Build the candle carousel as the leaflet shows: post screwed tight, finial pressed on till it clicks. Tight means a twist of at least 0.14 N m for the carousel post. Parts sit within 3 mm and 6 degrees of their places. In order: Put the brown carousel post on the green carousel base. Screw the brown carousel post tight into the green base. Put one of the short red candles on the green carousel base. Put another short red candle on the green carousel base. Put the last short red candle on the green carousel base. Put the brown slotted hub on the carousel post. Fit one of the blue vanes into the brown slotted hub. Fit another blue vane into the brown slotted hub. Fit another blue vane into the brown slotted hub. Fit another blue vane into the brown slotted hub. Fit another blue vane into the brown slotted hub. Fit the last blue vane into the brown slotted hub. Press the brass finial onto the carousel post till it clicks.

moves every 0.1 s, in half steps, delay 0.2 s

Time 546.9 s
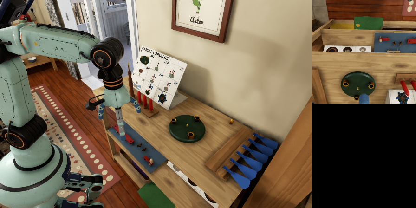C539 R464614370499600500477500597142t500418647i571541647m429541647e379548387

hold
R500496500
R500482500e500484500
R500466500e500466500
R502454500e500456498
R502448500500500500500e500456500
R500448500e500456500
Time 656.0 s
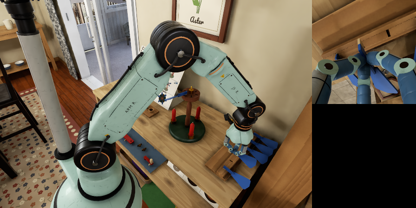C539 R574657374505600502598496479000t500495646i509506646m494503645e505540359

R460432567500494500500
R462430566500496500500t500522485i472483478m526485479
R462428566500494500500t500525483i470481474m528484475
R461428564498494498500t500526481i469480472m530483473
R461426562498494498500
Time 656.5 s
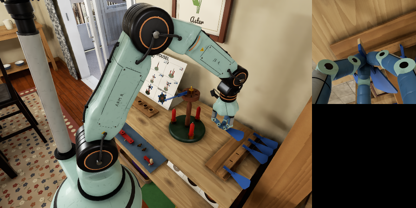C539 R563638392506600502599494485000t500495646i509506646m494503645e490532362

R459426563500494500500
R457430565500494500500
R455436565500492498500
R457448565498490498500
R459464561498490498500t500523484i471482476m527484477
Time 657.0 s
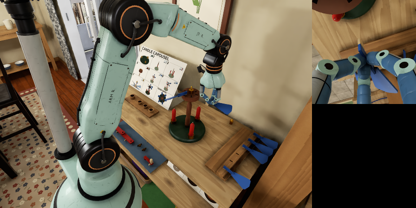C539 R552619410509600501599491491000t500495646i509506646m494503645e478527363

R471486542498490498500t500524483i470481474m528484475
R484502523500490500500t500523484i471482476m527484477
R496506509500494500500t500519488i477485482m522487483
hold
hold
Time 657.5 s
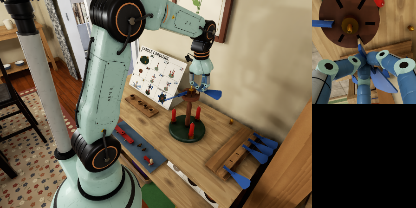C539 R545615419510599500599490500000t500495646i509506646m494503645e476527365

hold
Rt500519488
R498502498500504500500
R496504499
R498508500
R500512500
R500512500
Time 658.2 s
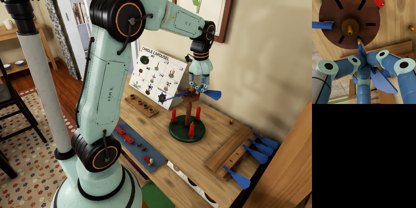C539 R545616419510599500599490498000t500495646i509506646m494503645e476527365

R500510498498502500500
R498510498498510500500
R495510497500516500500
R495508495500516500500
R495508495500516500500
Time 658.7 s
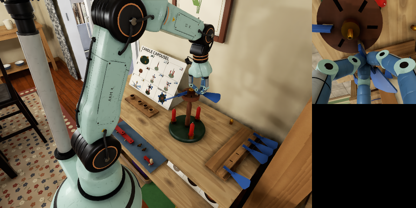C539 R544619419510599498599490493000t500495646i509506646m494503645e476527366

R495510497500516500500
R498510498500510500500
R498508498500504500500
hold
R500500500t500521486i474483479m525486480
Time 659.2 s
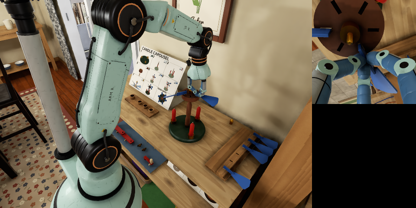C539 R543621418510599497598490481000t500495646i509507646m494503645e476527366

Rt500522485i473482478m526485478
hold
hold
hold
hold
Rt500516490i480487486m519489486
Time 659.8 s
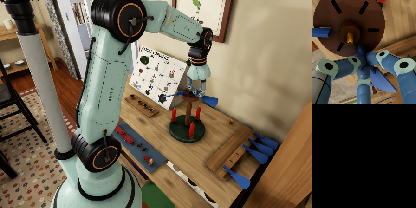C539 R543621418510599497598490481000t500495646i509506646m494503645e476527366

Rt500505498i494496497m506497497
R500500500t500499500i501500500m499501500
Rt500497500i502501500m497502500
Rt500494499i504502499m496502499
Rt500492500i506503499m495503500
Rt500492500i505502500
Rt500496500i501499500m497502501
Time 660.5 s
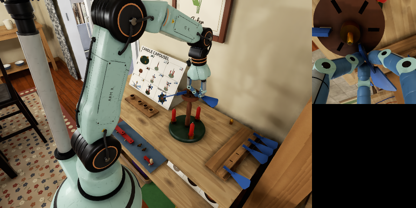C539 R543621418510599497598490481008t500490646i513509646m490505645e476527366

Ri498498500
hold
hold
R500488500
R504474499t500494500i504503500m495503500
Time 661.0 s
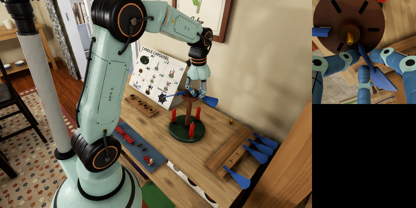C539 R543621418510599497598490481015t500484646i514508646m487508646e476527366

R518458499502500502500
R540452496
R570466491500502502500
R593486484502504502500
R601506477502504502500
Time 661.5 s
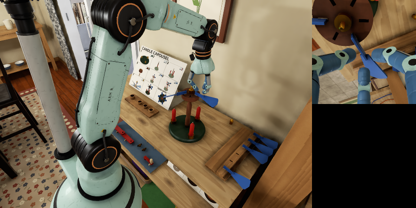C539 R549612417509600498598491481026t500479646i518511646m482510646e479528366

R598518471502504502500
R591532464
R584546458502502500500
R573560456502504500500
R560570454502504502500
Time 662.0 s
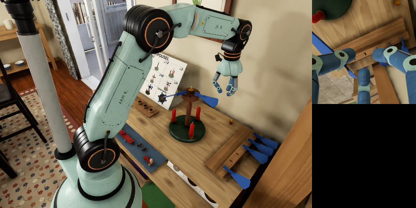C539 R575616410506600500597494477026t500478646i518511646m482511646e497538369

R550578454
R542584453502502500500
R536588454502504500500
R532590455
R529590458500500500500
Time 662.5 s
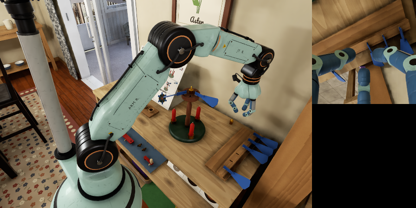C539 R590637398505600502597496474026t500478646i518511646m482511646e511548367

R527590458500502502500
R525584461
R522572465502500500500
R516552477
R509532484
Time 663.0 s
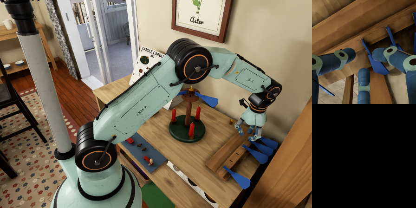C539 R597660387503600502596498473026t500478646i518511646m482511646e521559365

R503512493
R500504498
hold
hold
R502506500
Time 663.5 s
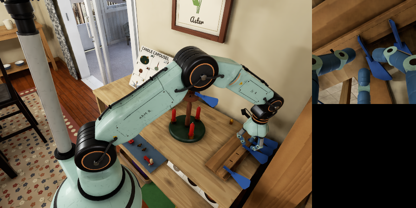C539 R599666384503600503596497473026t500478646i518511646m482511646e523561364

R502514502500498500500
R502526502
R500532500500498500500
R500528500
R500520500
hold
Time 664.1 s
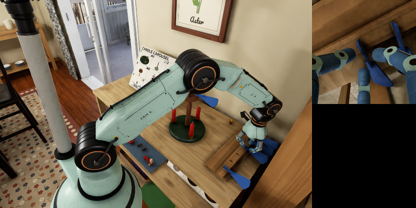C539 R600672384503600503597498474026t500478646i518511646m482511646e525564365

R500502500
Rt500504500i497498500m503498500
hold
Rt500504500i497498500m503498500
Rt500504500i496498500m504498500
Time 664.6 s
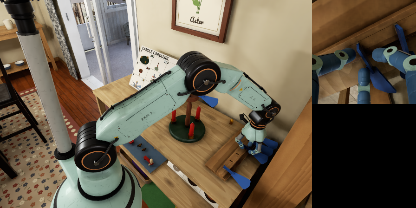C539 R600674384503600503597498474023t500481646i517510646m483510646e526565365

Rt500504500i496498500m504498500
Rt500504500i496498500m504498500
Rt500504500i496497500m504498500
Rt500504500i496497500m504498500
Rt500504500i496497500m504498500
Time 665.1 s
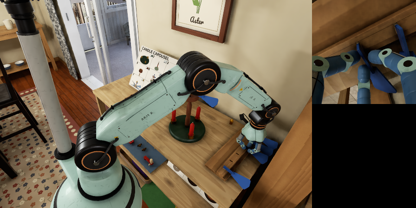C539 R600674384503600503597498474011t500487646i512507646m488507646e526565365

Rt500502500i500500499m505497500
Rt500499500i500500499
Rm506497499
Rt500510495i486492492m513493491
Rt500520489i474485482m523487481
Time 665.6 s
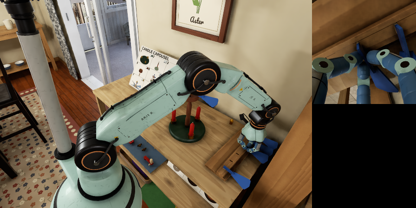C539 R600674384503600503597498474005t500489646i511507647m492504647e526565365

Rt500526483i467481472m530484471
hold
Rm529485473
hold
hold
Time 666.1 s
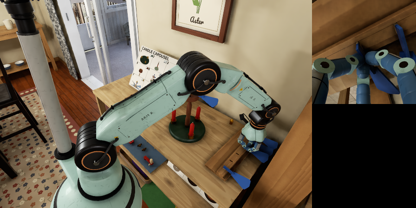C539 R600674384503600503597498474000t500493645i509505646m495502645e526565365

R500490500
R502480500
R502472498
R502468500500498500500
R498458509500488500500
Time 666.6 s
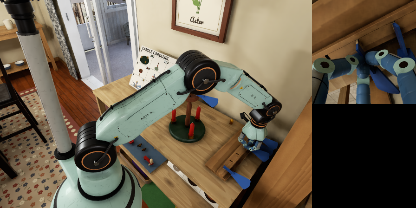C539 R600670384503600503597498474000t500493645i509505646m495502645e525563364

R492446522500474500500
R480436546500460500500
R470432567500450500500
R464432578500444500500
R460438581500440500500
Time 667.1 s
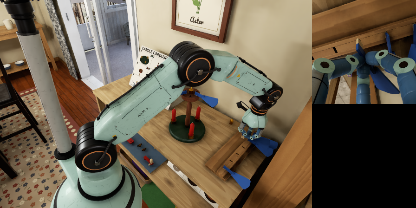C539 R596655393503600504600497502000t500493645i509505646m495502645e518556367

R456440580500440500500
R452440578500438500500
R447440575500438498500
R445440574502436498500
R440438568502432498500
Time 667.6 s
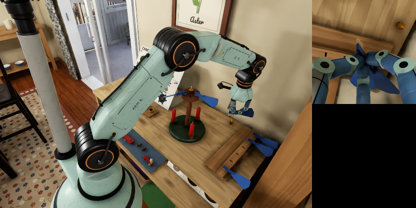C539 R583638414502600505582496557000t500493645i509505646m495502645e508548374

R435438563502432500500
R429440554502432498500
R423440547502430498500
R414444539502428498500
R408454532502430498500
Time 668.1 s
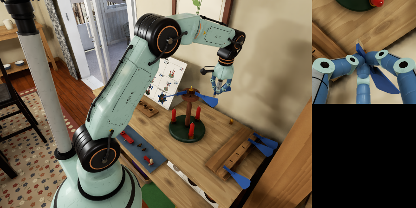C539 R564621430500600507530493595000t500493645i509505646m495502645e495540376

R409468525504436497500
R416482520504442499500
R439498513504456499500
R467510508502472502500
R487510505500486502500
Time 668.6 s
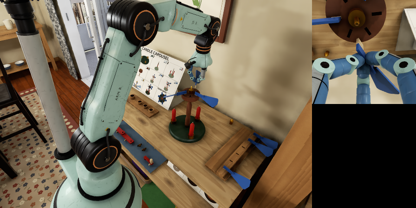C539 R542614437499600510475490596000t500493645i509505646m495502645e482531372

hold
hold
hold
R500502500
R500502500495504497500
R498504500493506497500
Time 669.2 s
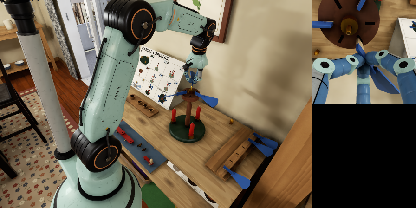C539 R540615437497599510469490594000t500493645i509505646m495502645e481531372

R498508500
R500512500
R500512500
R502510500500502500500
R504510499500510500500t500521485i470483475m527486475
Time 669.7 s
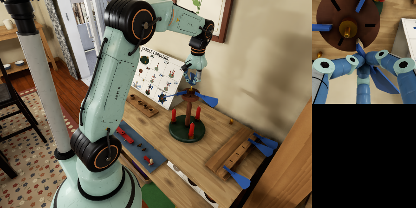C539 R540618437499600507471493596000t500493645i509505646m495502645e482532373

R506510497500514500500t500516490i477487483m521489483
R506510497500516500500
R506508497500516500500
R506508497500514500500
R504510497500510500500
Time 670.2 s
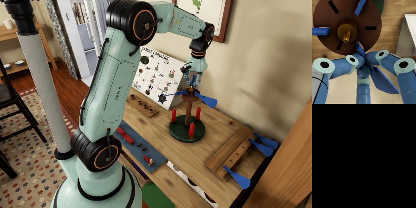C539 R541620437499600507483493598000t500493645i509505646m495502645e482532374

R502510500500506500500
Rt500517489i475485481m523488481
R500500500500498500500t500520487i472483478m525487478
hold
hold
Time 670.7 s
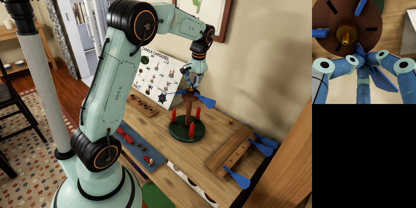C539 R542621436500600507488493599000t500493645i509505646m495502645e483532374

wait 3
R500500500t500511494i484490490m515492490
Rt500501499i498499499m502499499
Rt500498500i501501500m498501500
Rt500496500i503502500m497502500
Ri503501499m497502499
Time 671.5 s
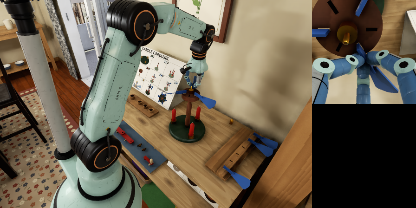C539 R542621436500600507487493599002t500492645i510506646m494502646e483532374

hold
Rt500498500m496503500
Rt500497501i500500501m496503501
Rt500497501i500500501
Rm498502501
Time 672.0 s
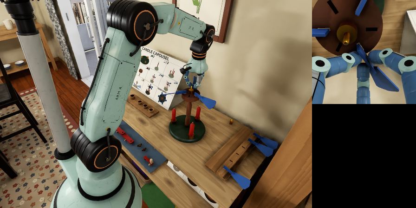C539 R542621436500600507487493599010t500488645i513508646m489505645e483532374

Rt500498501
hold
Rt500499500
R500494500
R500482500i501500500
R507466493500508500500t500494500i505503500m495503500
R522454476498522500500
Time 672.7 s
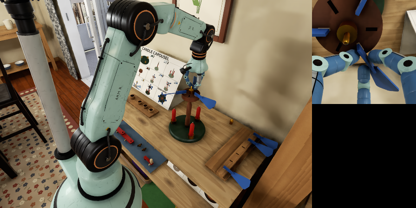C539 R542620436500600507487493599015t500484646i513508647m487507646e482532373

R538454454498536502500t500496500
R554466431498548502500
R562480417498556502500
R560492409498560502500
R556502406498564502500
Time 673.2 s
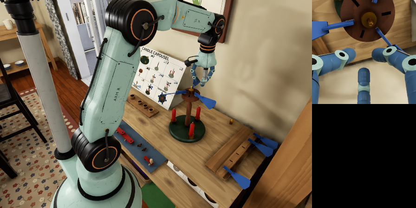C539 R551610425501600506518494598026t500479646i518510647m482510646e484531368

R551510403500570502500
R543522404500574502500
R537536403498576502500
R528550409498574502500
R519564415498570502500
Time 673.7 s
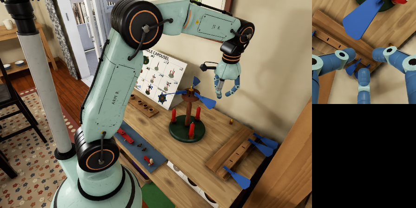C539 R565613399501600506574495567026t500479646i518511647m482510646e487530361

R511576420500564502500
R507582429500556500500
R502586436498548500500
R501590439498542500500
R499592441500536500500
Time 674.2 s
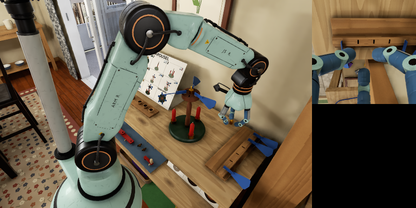C539 R570632377502600504599497513026t500479646i518511647m482510646e493532356

R498594445500532500500
R498592447500528500500
R497584450500524500500
R496568458500518498500
R497546472500512498500
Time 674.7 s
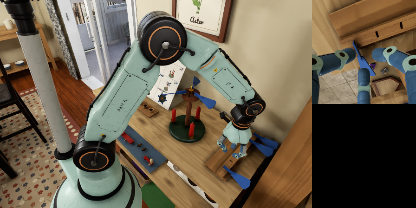C539 R569657362502600504598498481026t500479646i518511647m482510646e503538353

R497526484500506500500
hold
hold
hold
R500506500
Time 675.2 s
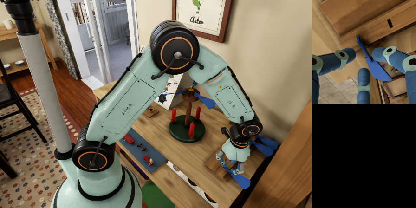C539 R569666356503600504596498473026t500479646i518511647m482510646e507541352

R500516500498498500500
R502526500
R502530500
R500526500
R498518500
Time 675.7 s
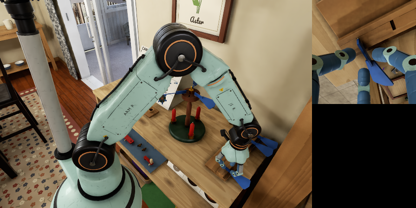C539 R569671356503600503597498474026t500479646i518511647m482510646e510543352

R500508500
hold
hold
Rt500505500i496497500m504498500
hold
Rt500505500i496497500m504498500
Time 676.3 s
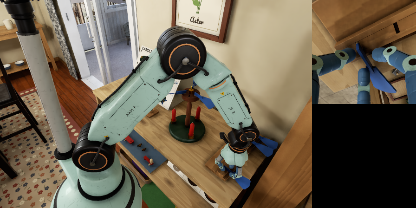C539 R569674356503600503597498474024t500480646i518510647m482510646e511544353

Rt500505500i495498500m504498500
Rt500505500i495498500m504498500
Rt500505500i495498500m504498500
Rt500505500i495497500m504498500
Rt500505500i499499500m504497500
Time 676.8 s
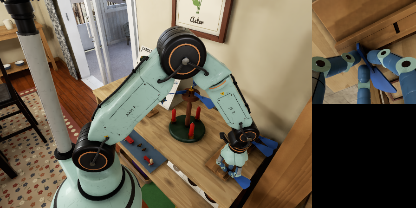C539 R569674356503600503597498474009t500488647i511507647m488507647e511544353

Rt500499500m505497500
Rm505497500
Rm506497500
Rt500511495i486492492m513494492
Rt500522488i474485481m524488480
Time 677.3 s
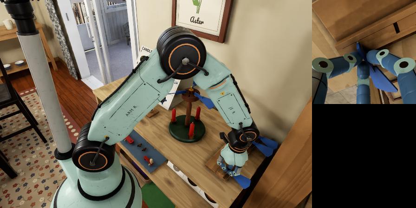C539 R569674356503600503597498474005t500489647i511506648m493503648e511544353

Rt500527482i466481470m530484470
Ri467481471
Rm529484472
hold
hold
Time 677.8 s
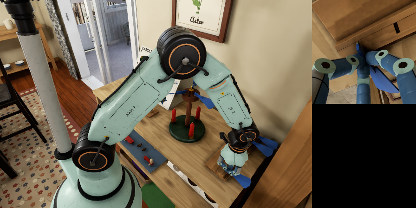C539 R569674356503600503597498474000t500494645i509505646m495502646e511544353

R500492500
R502482500
R502474498
R500470498
R493462503
R483454509498500500500
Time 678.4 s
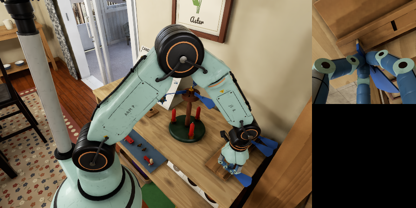C539 R569670356503600503597498474000t500494645i509505646m495502646e508542352

R465444519496500501500
R448432528496500501500
R440428536496502501500
R436428541496506503500
R438428546498512502500
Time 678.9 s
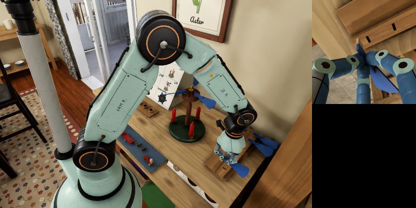C539 R560654360503600500597497474000t500494645i509505646m495502646e492531354

R442430550498516502500
R446432557498524502500
R451434562498530502500
R455436572498538500500
R462442576498546500500
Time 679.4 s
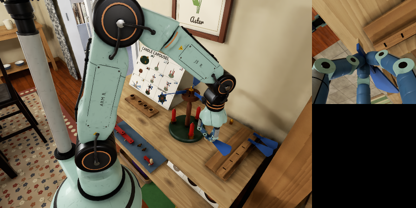C539 R544635374503600497591496459000t500494645i509505646m495502646e472524354

R469444583498552500500
R474450588498556500500
R477456594500562500500
R479464594500564498500
R482472589498562498500
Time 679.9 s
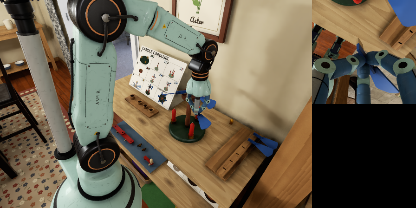C539 R535620395502600493563493423000t500494645i509505646m495502646e467523356

R484482578498554498500
R488494557500542498500
R492504534500528498500
R497506515
hold
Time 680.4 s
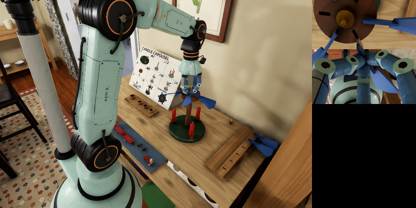C539 R530615415501599490519490402000t500494645i509505646m495502646e472525363

hold
R500500500500500500500
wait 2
R502500500500502500500
R504500499502504500500
R504504499502504500500
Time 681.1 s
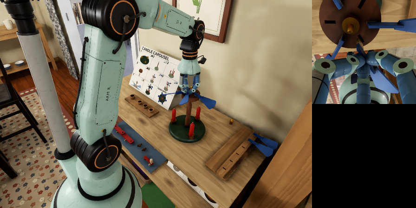C539 R530615416501599490516490402000t500494645i509505646m495502646e472526364

R502508500502502500500
R502510500
R500510498
R500510500
R500510500500502500500
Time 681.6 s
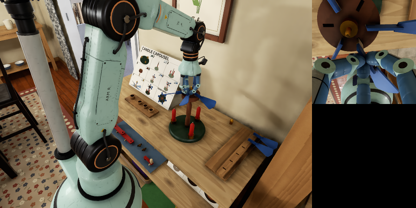C539 R531617416501600491514491401000t500494645i509505646m495502646e472526364

R500512500
R498512500500502500500
R498510500
R500510500500502500500
R500508500
